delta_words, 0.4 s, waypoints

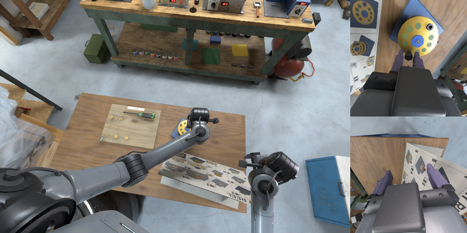R 330 713 38, 0 100 0, 5 0 -100, 94. L 103 805 244, 0 100 0, 8 0 100, 28. Base. Camera 912, 0 93 38, 100 0 0

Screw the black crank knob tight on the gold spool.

L down 1 away 1 tipaway 0 close 28 B499500500
